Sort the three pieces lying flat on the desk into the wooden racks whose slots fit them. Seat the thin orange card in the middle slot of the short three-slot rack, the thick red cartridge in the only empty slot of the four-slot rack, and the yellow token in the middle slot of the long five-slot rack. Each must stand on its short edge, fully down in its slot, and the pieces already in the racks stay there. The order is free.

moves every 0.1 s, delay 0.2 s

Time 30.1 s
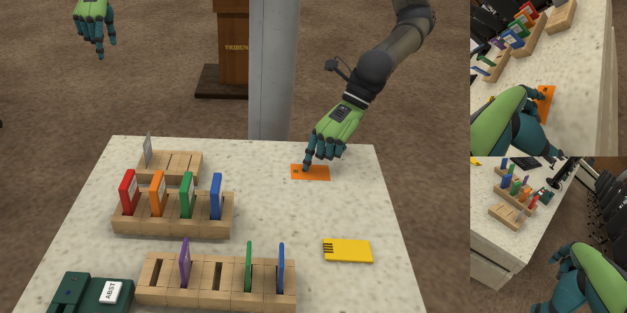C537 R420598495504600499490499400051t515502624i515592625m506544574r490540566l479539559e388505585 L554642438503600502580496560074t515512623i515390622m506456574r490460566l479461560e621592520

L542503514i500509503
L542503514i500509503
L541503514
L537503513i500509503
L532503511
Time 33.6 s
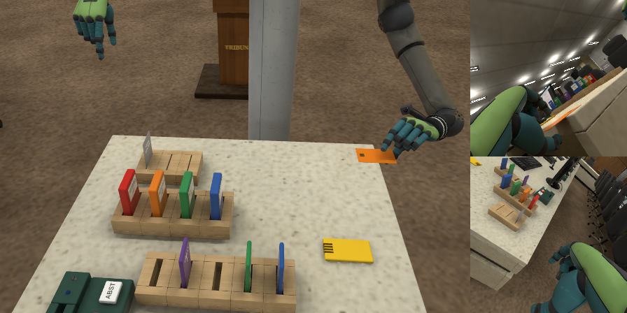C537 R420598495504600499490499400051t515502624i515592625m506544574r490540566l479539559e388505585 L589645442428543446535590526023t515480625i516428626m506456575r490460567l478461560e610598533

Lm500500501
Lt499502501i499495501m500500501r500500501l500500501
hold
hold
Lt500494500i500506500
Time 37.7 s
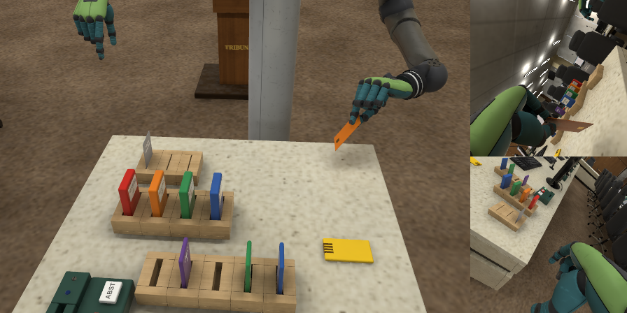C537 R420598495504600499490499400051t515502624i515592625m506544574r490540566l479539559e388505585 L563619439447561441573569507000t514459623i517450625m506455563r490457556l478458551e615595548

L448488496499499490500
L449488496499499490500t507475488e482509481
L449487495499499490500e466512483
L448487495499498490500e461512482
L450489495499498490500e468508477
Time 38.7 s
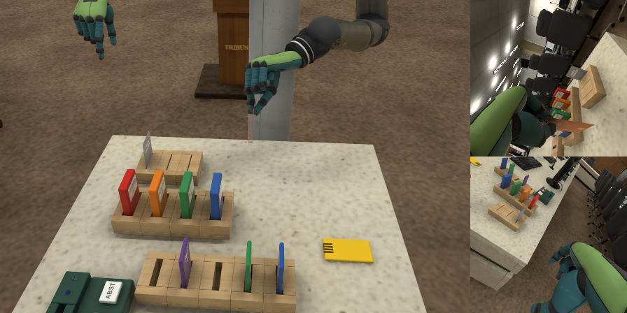C537 R420598495504600499490499400051t515502624i515592625m506544574r490540566l479539559e388505585 L504608433477575438592537510000t514459623i517450625m506455563r490457556l478458551e588602523

L449500495500499496500e474493465
L450501495500500496500e473490465
L452502496500500496500e473487465
L458506496500500497500e475488472
L467512497499500498500e480490481
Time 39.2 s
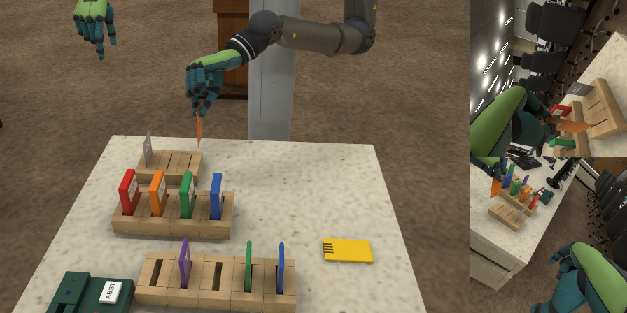C537 R420598495504600499490499400051t515502624i515592625m506544574r490540566l479539559e388505585 L476608430484576438595529511000t514459623i517450625m506455563r490457556l478458551e573597504

L482518498e493494488
L495521499500500500500e501498496
L501515500t509475488i505526486
hold
hold
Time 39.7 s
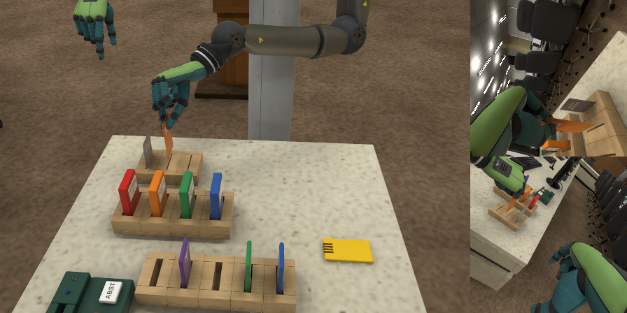C537 R420598495504600499490499400051t515502624i515592625m506544574r490540566l479539559e388505585 L464615429487576437596526511000t514459623i517450625m506455563r490457556l478458551e568594499

hold
L499502498500502502500
L498504496500503503500
L498503497500502502500
hold
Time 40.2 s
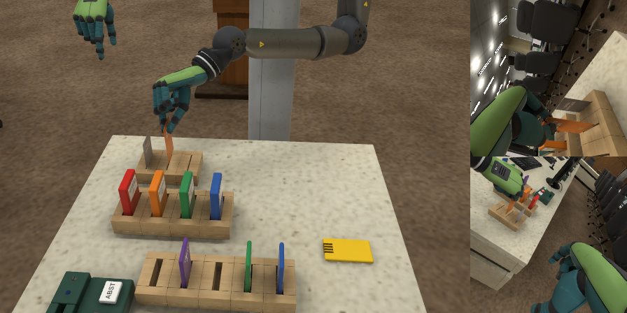C537 R420598495504600499490499400051t515502624i515592625m506544574r490540566l479539559e388505585 L464616429485576437596528510000t514459623i517450625m506455563r490457556l478458551e569594498

hold
hold
L500504500t510475488
L500507500
hold
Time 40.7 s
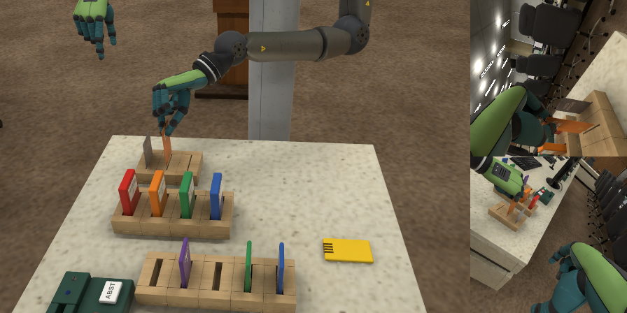C537 R420598495504600499490499400051t515502624i515592625m506544574r490540566l479539559e388505585 L463617428482576437595529508000t514459623i517450625m506455563r490457556l478458551e570594497

hold
hold
L500504500
L500507500
hold
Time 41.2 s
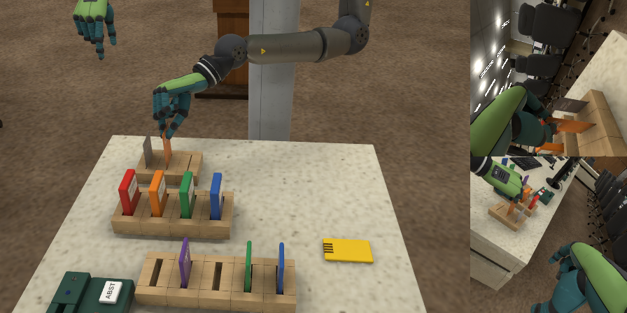C537 R420598495504600499490499400051t515502624i515592625m506544574r490540566l479539559e388505585 L463619428482576437595529508000t515459623i517450625m506455563r490457556l478458551e570594498

hold
L500500500
hold
L500501500
L500504500
L500508500
L500510500
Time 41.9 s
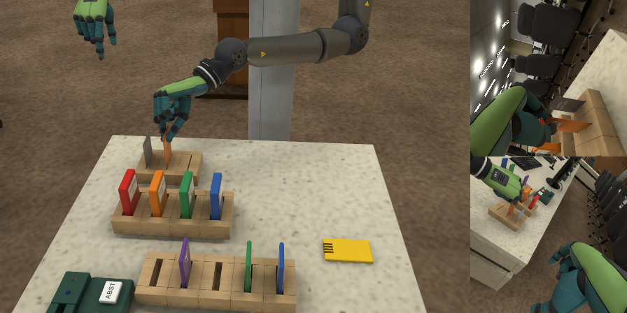C537 R420598495504600499490499400051t515502624i515592625m506544574r490540566l479539559e388505585 L463621428482576437595529508000t515459623i517450625m506455563r490457556l478458551e570594498

L500508500
L500505500t511474488i505526487
hold
hold
hold
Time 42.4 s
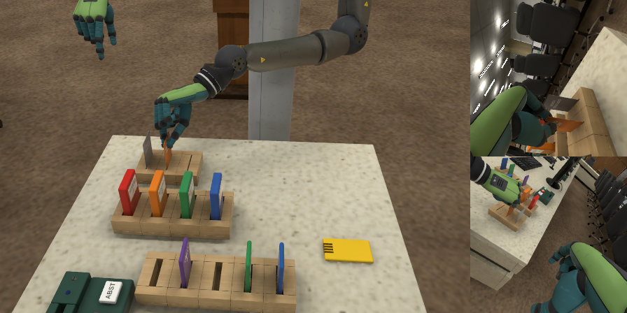C537 R420598495504600499490499400051t515502624i515592625m506544574r490540566l479539559e388505585 L463625428482576437595529508000t515459624i517450625m506455563r490457556l478458551e569595499

Lt509480491i504519491
Lt503493498i501507498
Lt500501500i500499500
Li500499500
Lt501502500i500498501
Lt501501500
Lt502505500i499492501m500500502r500501501l500501501
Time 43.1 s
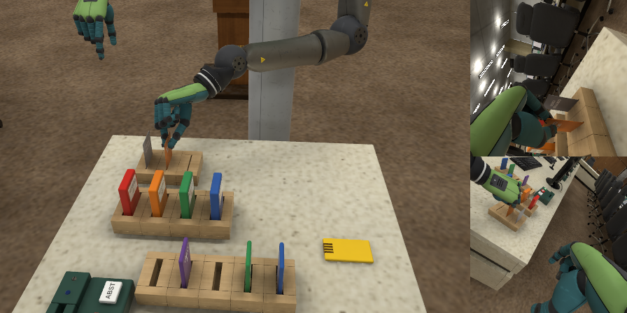C537 R420598495504600499490499400051t515502624i515592625m506544574r490540566l479539559e388505585 L463625428482576437595529508000t514463624i517450625m506455563r490457556l478458551e569595499

Lt502512500i498482500m500501506r500501502
Lt501512500i497481500m500500506r500502506l501502505
Lt500507500i499490498m500500506r500501504l501501503
Lt499500500i499498499m500500502l501501506
Lt500497500i500502500m500500502r500502503
Li500502500m500500502r500502503l500501504
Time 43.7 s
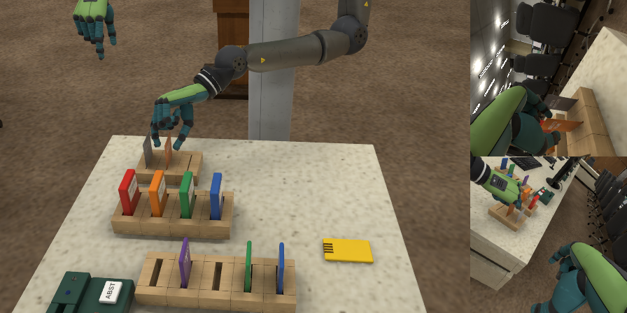C537 R420598495504600499490499400051t515502624i515592625m506544574r490540566l479539559e388505585 L463625428482576437595529508015t515474624i515433625m506456570r490459561l479460555e569595499

L500499500t500498500r500501503l500500502
L500497500m500500502r500500502l500500501
L500489500m500500502
L501479499t500504500i500496500r500499501
L509473495502498500500t500510500i500491500r500499501
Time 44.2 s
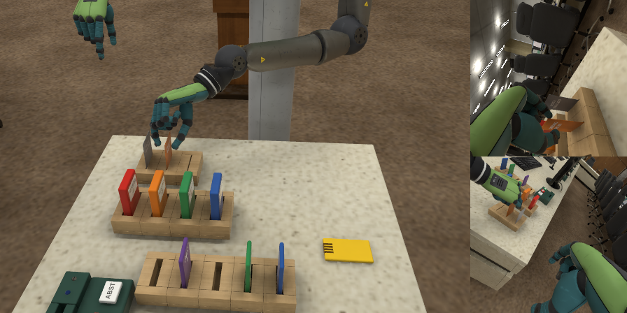C537 R420598495504600499490499400051t515502624i515592625m506544574r490540566l479539559e388505585 L463624428482576437595529508010t515471624i515435625m506456572r490461564l478461559e569594499

L520472490505496500500t500515500i500486500
L532482484507494500500t500517500i500483500
L540492479509493500500t500518500i500482500
L543498476510493500500t500518500i500482500
L544498476510492500500t500518500i500484500e528492486
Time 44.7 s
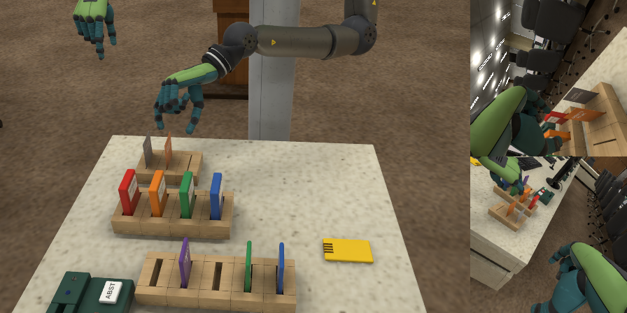C537 R420598495504600499490499400051t515502624i515592625m506544574r490540566l479539559e388505585 L474612423486581443594529517035t515488624i515418625m506456574r490460566l479461559e578593494

L544499477510492500500t500516498i500485498e528491486
L544498476510492500500t500510498
L544499476510492500500
L545500476510492500500
L544503477510492500500
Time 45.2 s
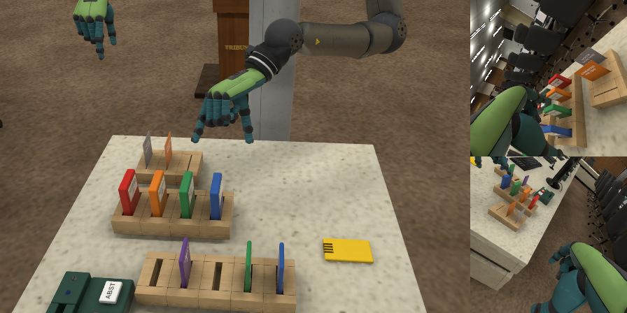C537 R420598495504600499490499400051t515502624i515592625m506544574r490540566l479539559e388505585 L496611412492589456591525534068t515510623i515397625m506456574r490460566l479461559e590589488

L544506476510492499500
L542511477510493500500
L542515477509493500500
L543519477509492500500
L540521479509493500500
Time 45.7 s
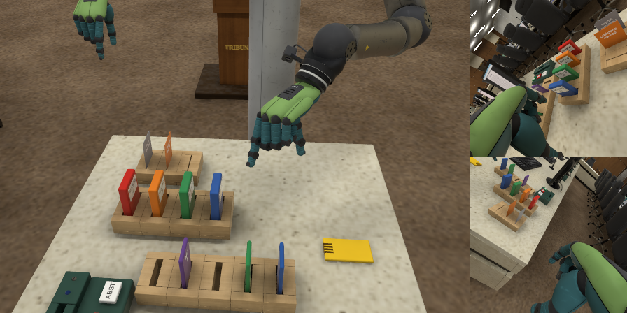C537 R420598495504600499490499400051t515502624i515592625m506544574r490540566l479539559e388505585 L523615398497597475584516553070t515512623i515398625m506456574r490460566l479461559e602583483

L539521479508493500500
L540521478508493500500
L538520480508493500500
L536519481508494499500
L528515485506495499500
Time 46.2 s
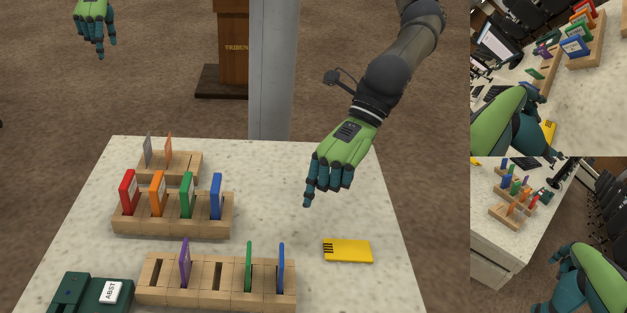C537 R420598495504600499490499400051t515502624i515592625m506544574r490540566l479539559e388505585 L543626388499599489576507564070t515512623i515398625m506456574r490460566l479461559e605579480

L520511489504496500500
L511506494502498500500
hold
L500500500
hold
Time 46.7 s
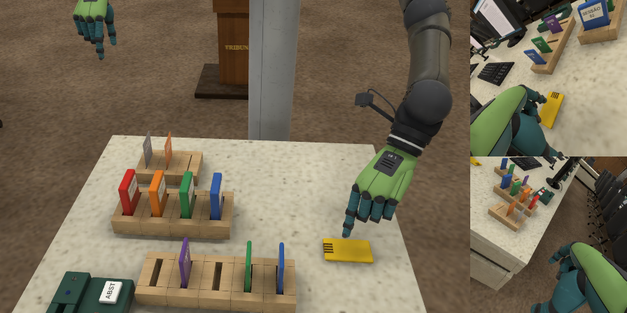C537 R420598495504600499490499400051t515502624i515592625m506544574r490540566l479539559e388505585 L557633381500600500571500571070t515512623i515398625m506456574r490460566l479461559e604576475

hold
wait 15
L500506500
L500513500
L499516500
L500516500
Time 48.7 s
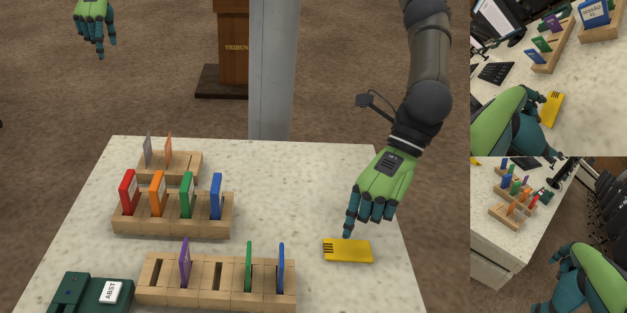C537 R420598495504600499490499400051t515502624i515592625m506544574r490540566l479539559e388505585 L557635381500600500571500571070t515512623i515397625m506456574r490460566l479461559e603576475

L501513500
L501510501
L504506509
L508505521i500498499
L512505531i501500500
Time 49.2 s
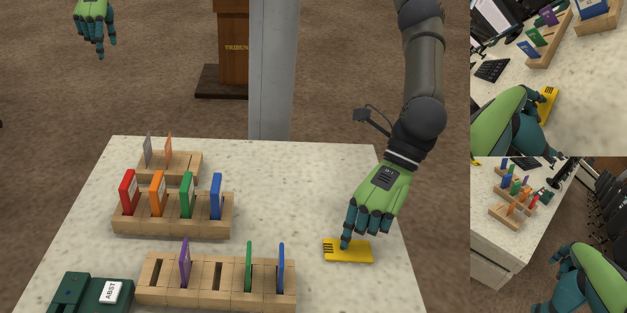C537 R420598495504600499490499400051t515502624i515592625m506544574r490540566l479539559e388505585 L557641381500600499571501571071t515512623i515396624m506456574r490460566l479461559e601577475

L515505537
L518504542
L518504543
L518505544i501502501
L518505544i502503501
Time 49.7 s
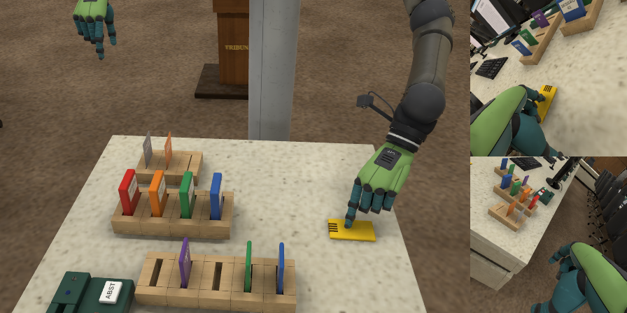C537 R420598495504600499490499400051t515502624i515592625m506544574r490540566l479539559e388505585 L564641399499600498571502571072t515512623i514393623m506456574r490460566l479461559e619583494

L518504544
L519504544i502505502
L518505544i501505502
L518505544503500499500
L519505545e524487533
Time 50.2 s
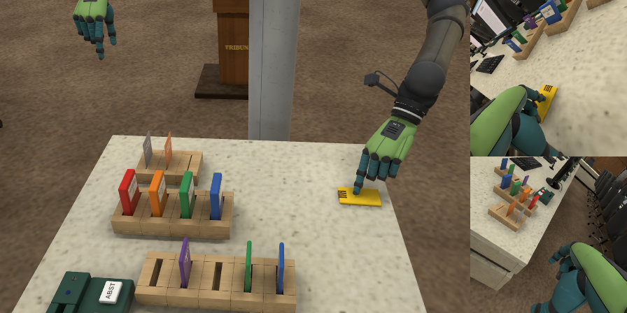C537 R420598495504600499490499400051t515502624i515592625m506544574r490540566l479539559e388505585 L574641421499600497570502571072t515512623i515393623m506456574r490460566l479461559e635580512

L518505544503501499500i501505502e522486532
L517505542
L515504536i502506502
L513504530i502507502
L509504523i502508503
